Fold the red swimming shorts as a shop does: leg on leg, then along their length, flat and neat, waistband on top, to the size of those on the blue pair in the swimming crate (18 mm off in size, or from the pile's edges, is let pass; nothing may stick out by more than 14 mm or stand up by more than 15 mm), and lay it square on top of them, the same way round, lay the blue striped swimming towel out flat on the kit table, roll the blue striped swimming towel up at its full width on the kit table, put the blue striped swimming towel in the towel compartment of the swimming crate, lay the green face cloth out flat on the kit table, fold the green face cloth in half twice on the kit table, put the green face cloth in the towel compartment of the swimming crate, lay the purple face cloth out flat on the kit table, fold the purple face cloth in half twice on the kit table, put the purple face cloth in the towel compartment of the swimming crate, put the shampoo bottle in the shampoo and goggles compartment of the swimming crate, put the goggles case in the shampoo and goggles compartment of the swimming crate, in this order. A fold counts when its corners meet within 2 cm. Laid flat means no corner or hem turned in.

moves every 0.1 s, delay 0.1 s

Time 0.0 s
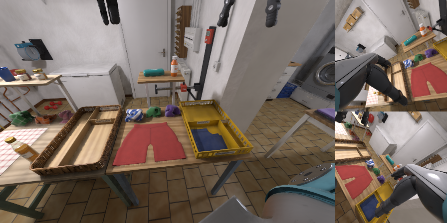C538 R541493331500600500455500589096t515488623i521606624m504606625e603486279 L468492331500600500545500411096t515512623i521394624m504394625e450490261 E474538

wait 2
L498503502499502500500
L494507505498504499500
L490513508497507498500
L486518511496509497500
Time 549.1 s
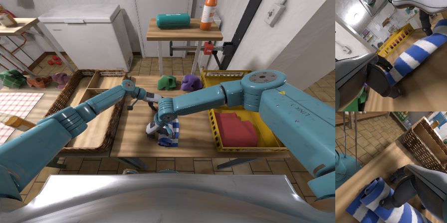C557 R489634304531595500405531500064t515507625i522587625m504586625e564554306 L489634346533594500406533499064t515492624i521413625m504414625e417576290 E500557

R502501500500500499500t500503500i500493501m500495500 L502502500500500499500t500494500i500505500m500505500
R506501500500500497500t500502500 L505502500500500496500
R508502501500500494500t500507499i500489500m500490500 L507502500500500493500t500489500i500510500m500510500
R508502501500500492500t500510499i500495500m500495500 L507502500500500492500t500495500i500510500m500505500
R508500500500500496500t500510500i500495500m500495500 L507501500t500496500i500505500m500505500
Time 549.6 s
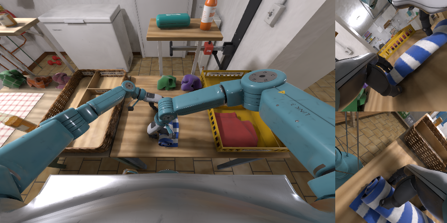C557 R491634304536593500407536500055t515509625i521579625m504580625e563553307 L491634346538593501407538499052t515486624i521419625m504419626e418577290 E500557

R507497500500500505500t500509500i500495500m500495500 L507498500500500503500t500497500i500505500m500505500
R506495500500500511500t500504500 L507496500500500509500i500505500m500505500
R505495500500500513500t500504500i500496500m500496500e528500497 L506494501500500512500t500497500i500505500m500505500
R505495500500500512500t500504500i500496500m500495500 L505495500500500511500t500497500i500505500m500505500
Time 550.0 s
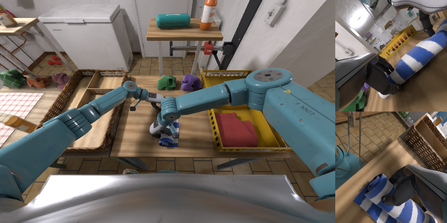C557 R494633304533595500405533500040t515518624i521572625m504573625e568552306 L493633346536593501407536499040t515481624i521426626m504426625e420577290 E500557

R506495500500500510500t500505500 L505494500500500509500t500496500
R506494500500500509500t500506500i500496500m500496500 L506494500500500507500t500496500i500504500m500504500
R506495500500500508500t500506500 L506494500500500507500t500496500
R505496500500500506500t501503500m500499500 L505496500500500505500t500496500
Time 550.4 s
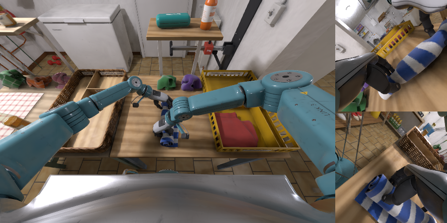C557 R496630304517598500402517500032t515521625i521569625m504569625e578552304 L495630346523597501403523499032t515478624i521431626m504431626e420572294 E500557

Rt501509498i499494499m500496499 Lt500498500i500503500
Rt501515496i499490497m500494498 Lt501492499i500507499m500504499
Rt501515496i499490497 Lt501486497i499511497m500506498
Rt502513497i500491498m500495499 Lt501484496i499511497m500507498
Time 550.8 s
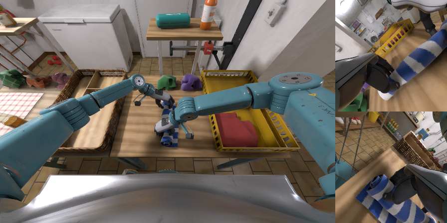C557 R497629304512599500401512500023t515527624i521565625m504565625e582553303 L496629346518598501402518499026t515475624i521434626m504433625e420571295 E500557

Rt502512497i500492498 Li499510497m500506498
Ri500492498 Lt501489497i500508498m500505499
Rt502513497i499491498m500496499 Lt501489497i500508498
Rm500495499 Lt501488497m500505499
Li500508498
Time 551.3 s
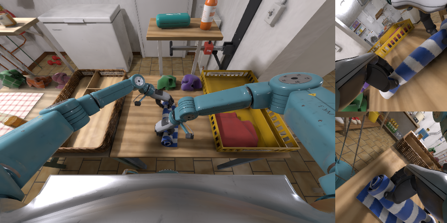C557 R497629304512599500401512500017t514531623i521562625m504563625e582553303 L496629346519598500402519499014t515469623i521440624m504438625e420571295 E500557

Rt503514496i500490497m501495499 Lt501487496i500509497m500506498
R500498500500500503500m501495499 L500498500500500505500e501490506
R499495500500500509500i500490497 L500494500500500512500
R499493500500500513500m500495498 L501492501500500516500
R500494500500500514500t503515496 L501493500500500518500
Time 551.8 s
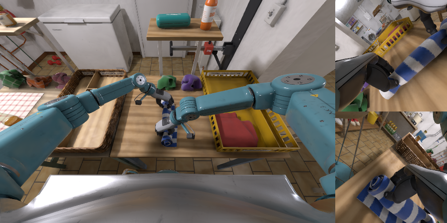C557 R496628304504600500400504500016t514531624i521561625m505561625e586554301 L496628346508600500400508499013t516469624i522442624m504439625e422565299 E500557

R499496500500500514500i499490497 L500495501500500518500t501486496
R498498500500500515500m500495498 L499497501500500516500
R498499499500500515500m500494498 L499498500500500514500
R499500499500500514500 L499499500500500514500i499508498
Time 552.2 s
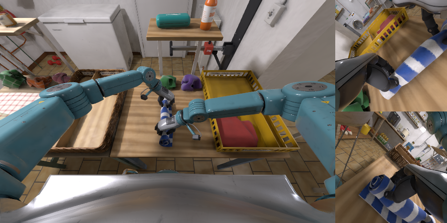C557 R495627304486599500401486500015t514532624i521562625m504562625e592556298 L495627346486599500401486499013t516469624i522442624m504440625e427560302 E500557

R501501500500500513500e511505492 L502500500500500514500
R505502501500500512500e515517483 L506502500500500512500m501505499
R510504500500500510500t502514496i500489497e519527474 L509504500500500510500m501506499
R513505499500500510500e518528470 L512505500500500509500i499508497
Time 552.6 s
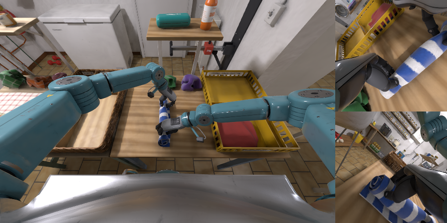C557 R495627304467595500405467500014t514532624i521562626m504562626e597559293 L495627346467594500406467499012t516469624i521443625m504440625e435556305 E500557

R513506500500500508500i499489496e514523473 L513505500500500508500t500485496m500506498
R512506500500500505500t503515496i499489496m500493497e510516480 L512505500
R510507499 L511507500500500502500
R510508500500500501500 L510508500500500501500i500509497m500506498
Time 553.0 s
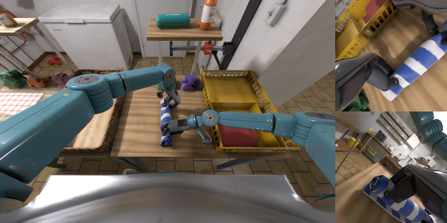C557 R499629304457590500410457500014t514532624i521561626m504562626e603569283 L499629346457590500410457499011t516468624i521443624m504441625e446556305 E500557

R509507500500500501500i499489496 L509506500t501485495
hold
hold
Li499509497
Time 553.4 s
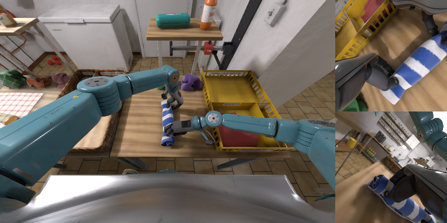C557 R503631304456590500410456500014t514532624i521561626m504561625e605571279 L503631346456590499410456499010t517468624i521443625m504442625e452557304 E500557

hold
R502500500500500498500t503513496i500490497m501494498 L502501500500500497500t500486496i499508498m500504498
R505499500500500493500t502506498i500496498m500499499 L505500500500500492500t499493498i500501499m500500499
R508499500500500491500t502498500i500503500m500504500 L507499501500500489500t499501500i500494500m500495500
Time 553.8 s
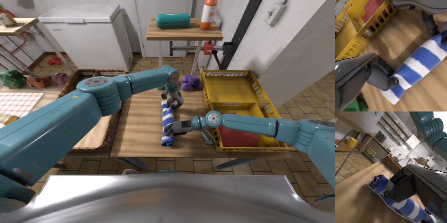C557 R503631304457590500410457500014t514532624i521561626m504561626e605571280 L503631346458591500409458499010t516468624i521443625m504442625e451557304 E500557

R510499500500500492500t501490501i500511500m500511500 L509498501500500489500t499509500i500486500m500488500
R509498499500500491500t502496500i500505500m500504500 L509498500500500489500t499504500i500494500m500495500
R505497500499500487500t501492500i500508500m500507500 L506497499500500486500t499508500i500492500m500492500
R501491501499500487500t501498499i500503499m500502499e486463528 L500493500500500487500t499509500i500493500m500493500e477503500
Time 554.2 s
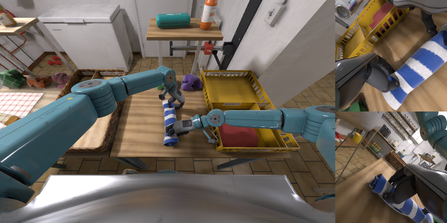C557 R507630304469595500405469500030t515525625i521570626m504570626e606561286 L507630346472596500404472499027t516474624i521432625m504433625e446559303 E500557

R498484501500500491500t500493500i500508499m500508499e490470519 L497485501500500492500t499510500
R497477501500500494500t500497500i500502500m500503500e496480509 L496478500t499508500
R496474501500500495500t500492500i500506500m500507500e498485506 L495474500500500498500t500502500
R494475502500500496500t500495500i500503500m500503500 L490474500500498497500t500498500
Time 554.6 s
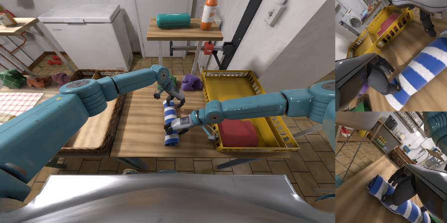C557 R508625304483599500401483500042t515519624i521576625m504576625e602549294 L507625346485599500401485499043t515484624i521426625m504426626e438558304 E500557

R492481505499500496500t500491500i500508500m500508500 L482476499500493495500t501496500
R493485508499500496500t500497500i500503500m500503500 L474478498500489494500
R493487511500500496500t500493500i500507500m500507500 L467481497500488494500
R493490512500500496500t500497500i500503500m500503500 L463483497501489494500
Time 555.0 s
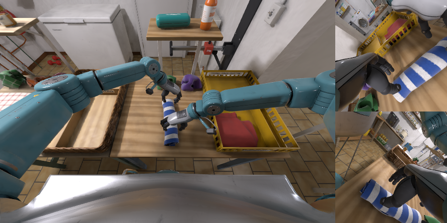C557 R505616306489599500401489500056t515512624i521582625m504583625e600544297 L500614346491600500401491490041t515482624i521425625m504426626e424555304 E500557

R494493514500500496500t500492500i500508500m500507500 L461484496501489494500
R494496514500500496500t500497500i500503500m500503500 L463485495500487495500
R495498515500500497500t500492500i500507500m500507500 L466486494500486497500e463490483
R495500515500500498500t500496500i500503500m500503500 L468487493499485499500
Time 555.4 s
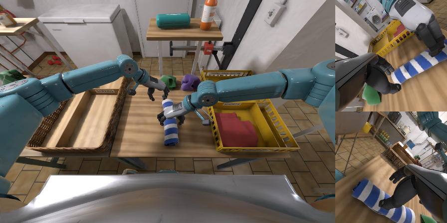C557 R503613312495600500400495500068t515506624i521589625m504589625e595541300 L485607344500600501404500473040t515481624i521425625m504426626e404554297 E500557

R496501515500500498500t500492500i500508500m500508500 L469487492499484500500
R496500515500500498500t500496500i500503500m500504500 L469489490500484500500
R496499517500500498500t500492500i500507500m500508500 L469490488500485501500
R497500513500500498500t500492499i500506500m500508500 L476493490499488500500
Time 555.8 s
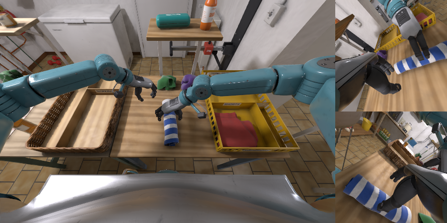C557 R501613318498600500400498500083t515498624i521596625m504596625e590541302 L471602341500600501413501451040t515481624i521425625m504426626e391550289 E500557

Ri500506499 L488496495
R500500502i500503499
Ri500502500 L501500500500500501500
hold
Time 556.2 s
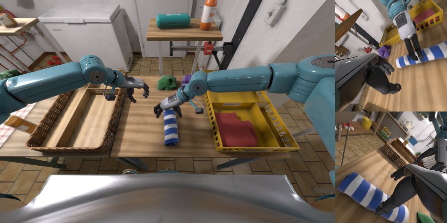C557 R500613321500600499400500500096t515491624i521602625m504603625e588541303 L465600338501600500418501442040t515481624i521425625m504426626e385548284 E500557

hold
hold
hold
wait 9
R502512503500499500500
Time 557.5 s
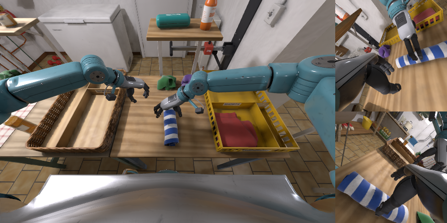C557 R500613322500600500400500500096t515490624i521604625m504603625e588541303 L465600338500600500418500442040t515481624i521425625m504426626e386548284 E500557

R504523505500497500500e496513500
R505526505500496500500
R504524505501496500500
R502523502
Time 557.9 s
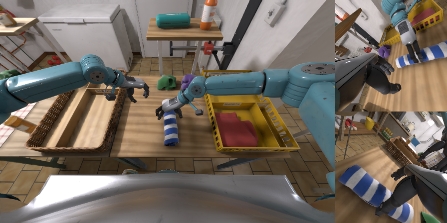C557 R502621323500600500400500496096t515490624i521604625m504603625e587545303 L465600338500600500418500442040t515481624i521425625m504426626e386548284 E500557

R500523501500499500500
R499522501
R500520501500499500500
R500515501
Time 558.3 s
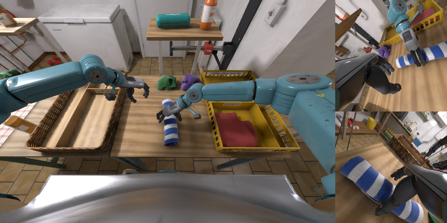C557 R502631324500600500400500494096t515490624i521604625m504603625e585552302 L465600338500600500418500442040t515481624i521425625m504426626e386548284 E500557

R500510501
R500505500
hold
hold
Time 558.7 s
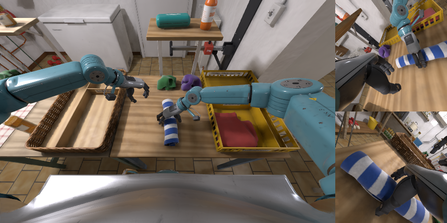C557 R502635324500600500400500493096t515490624i521604625m504603625e584555302 L465600338500600500418500442040t515481624i521425625m504426626e386548284 E500557

Rt500506501i500496500m500497500
Rt500508501i500494500m500495500
Ri500494500m500495500
Rt500505500i500495500m500495500
Rt500504500i500494500m500495500
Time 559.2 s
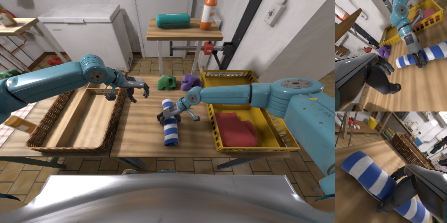C557 R502635324500600500400500493086t515497625i521597625m504599625e584555301 L465600338500600500418500442040t515481624i521425625m504426626e386548284 E500557

Rt500504500i500494500m500495500
Rt500505500i500494500m500495500
Ri500494500m500495500
Rt500504500i500494500m500495500
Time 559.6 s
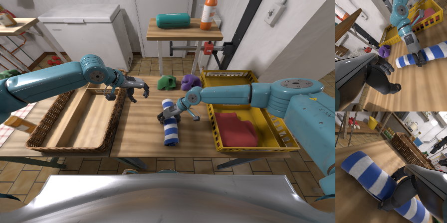C557 R502635324500600500400500493074t515502625i521590625m504593625e584555301 L465600338500600500418500442040t515481624i521425625m504426626e386548284 E500557

Rt500504500i500494500m500495500
Rt500504500i500495500m500495500
Rt500504500i500495500m500495500
Rt500504500i500495500m500495500
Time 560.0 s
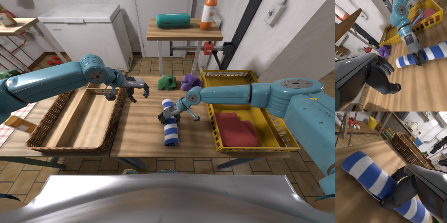C557 R502635324500600500400500493063t515507624i521583625m504587625e584555301 L465600338500600500418500442040t515481624i521425625m504426626e386548284 E500557

Rt500504500i500495500m500495500
Rt500504500i500495500m500495500
Rt500504500i500495500m500495500
Rt500504500i500495500m500495500
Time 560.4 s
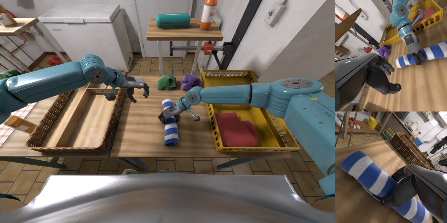C557 R502635324500600500400500493052t515511624i521577625m504581625e584555301 L465600338500600500418500442040t515481624i521425625m504426626e386548284 E500557

Rt500504500i500495500m500495500
Rt500505500i500495500m500495500
Rt500505500i500495500m500495500
Rt500505500i500495500m500495500
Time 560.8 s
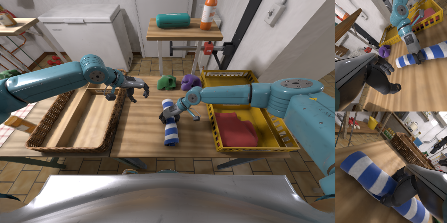C557 R502634324500600500400500493044t515515625i521572625m504575625e584555302 L465600338500600500418500442040t515481624i521425625m504426626e386548284 E500557

Rt500505500i500495500m500495500
Rt500506500i500495500m500495500
Rt500506500i500495500m500495500
Rt500506500i500494500m500495500
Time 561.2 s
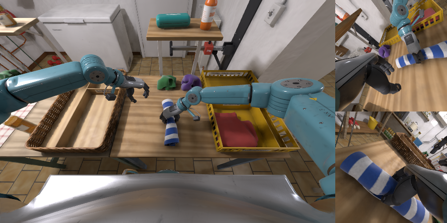C557 R502634324500600500400500493034t515519625i521566626m504569625e584555302 L465600338500600500418500442040t515481624i521425625m504426626e386548284 E500557

Rt500507500i500494500m500494500
Rt500508499i500493499m500494499
Rt500503499i500492499m500494499
R500500501i500492499m500494499
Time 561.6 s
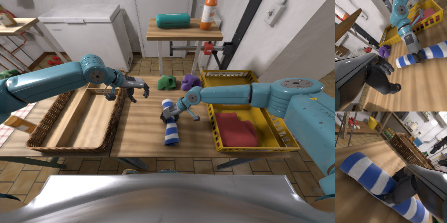C557 R502634324500600500400500493026t515522625i521562626m504564626e584555302 L465600338500600500418500442040t515481624i521425625m504426626e386548284 E500557

R500498501i500492499
R500496500i500492499m500495500
R500493500i499492499m500495500
R500490500i499492499m500494500e501490503
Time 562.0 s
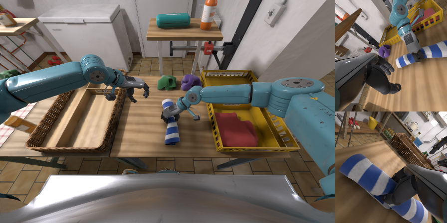C557 R502633324500600500400500493022t515521625i522556626m504560626e584555302 L465600338500600500418500442040t515481624i521425625m504426626e386548284 E500557

R500487500i499492498m500494499
R500485500i500494498m500493499
R501483500500501500500i500497499m500493499
R502481501500503500500m501493499
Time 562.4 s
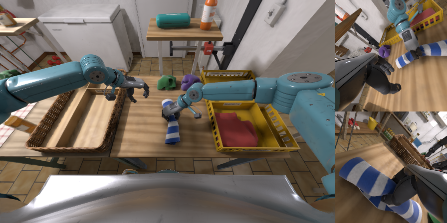C557 R502628324500600500400500493019t515519625i521552626m504554626e585551303 L465600338500600500418500442040t515481624i521425625m504426626e386548284 E500557

R503478501500504500500t500507499i499497499m501498499
R504476501500505500500t500512499i499494498m501497498
R506472502500505500500t500516498i499491497m500495497
R507471502499505500500t500515497e511479498
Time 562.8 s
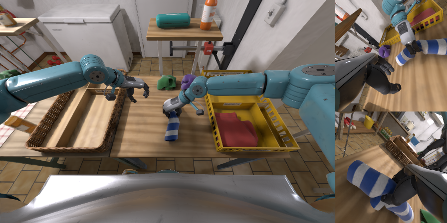C557 R503619325500600500400500499018t516520625i521552626m504553626e589545303 L465600338500600500418500442040t515481624i521425625m504426626e386548284 E500557

R505480502t500515497i499490496m500494497
R502492501
Rm501494498
hold
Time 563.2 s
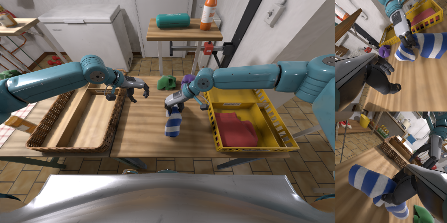C557 R505612325500600500400500503014t516522625i522550626m504551626e592539302 L465600338500600500418500442040t515481624i521425625m504426626e386548284 E500557

L500500500
hold
hold
hold
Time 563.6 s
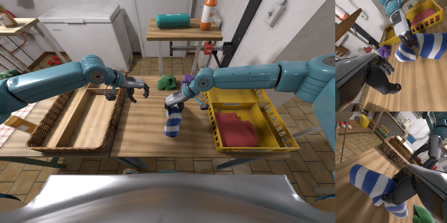C557 R505611326500600499400500503014t516522625i522550625m504551626e592539302 L465600338500600500418500442040t515481624i521425625m504426626e386548284 E500557

hold
hold
hold
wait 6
R504487502500507500500
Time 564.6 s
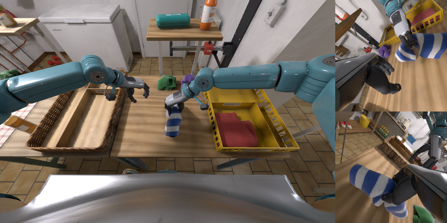C557 R505612325500600499400500503014t516522625i522550625m504551626e592539302 L465600338500600500418500442040t515481624i521425625m504426626e386548284 E500557

R508475504500513500500
R510471507501516500500
R511474508500516500500
R513479509500516500500
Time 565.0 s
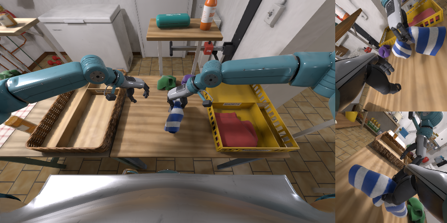C557 R508602328500600500402500521013t515522625i522550625m504551626e596533301 L465600338500600500418500442040t515481624i521425625m504426626e386548284 E500557

R515483510500516500500
R516488511500516500500e510488493
R518491513500517501500
R521492516501517501500
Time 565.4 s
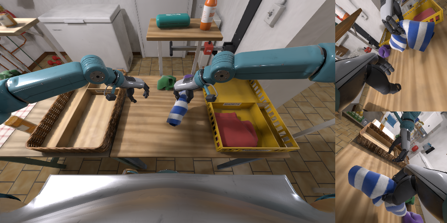C557 R515596332499600500410499543013t514522625i522550625m504551626e601528297 L465600338500600500418500442040t515481624i521425625m504426626e386548284 E500557

R523493517501517501500
R525494519501517500500
R526495520501517500500
R526495521501517501500
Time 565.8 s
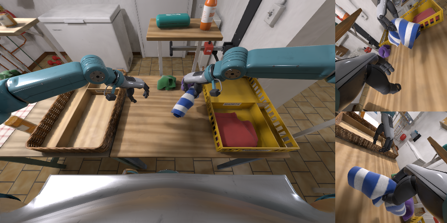C557 R525593340498600502423498564013t514522625i522550625m504551626e607527293 L465600338500600500418500442040t515481624i521425625m504426626e386548284 E500557

R526497521501517501500
R525498520501517501500
R524498519502517501500
R522499518502517500500e503500497
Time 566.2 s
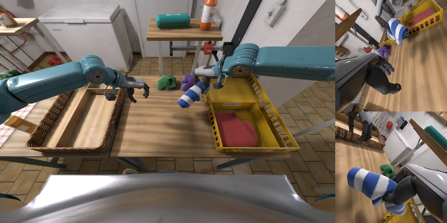C557 R535592349497600503442495581013t513522625i522550625m504551626e611527290 L465600338500600500418500442040t515481624i521425625m504426626e386548284 E500557

R521500517501516500500e502499498
R520500517501515500500
R520500517502515500500
R519500516502515500500
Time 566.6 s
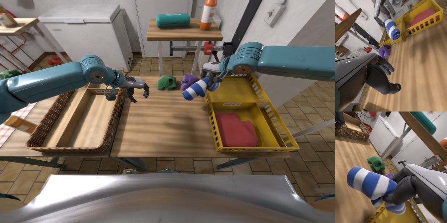C557 R544592356498600506462494592013t513522625i522549625m504551626e612528288 L465600338500600500418500442040t515481624i521425625m504426626e386548284 E500557

R519500516502515500500
R518500516502515500500
R518500516502516500500
R517500515501516500500
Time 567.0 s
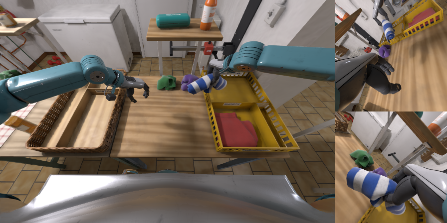C557 R552592363499600509483491598013t512522625i522549625m504551626e612529288 L465600338500600500418500442040t515481624i521425625m504426626e386548284 E500557

R516500514501514500500
R510499509501509500500
hold
hold
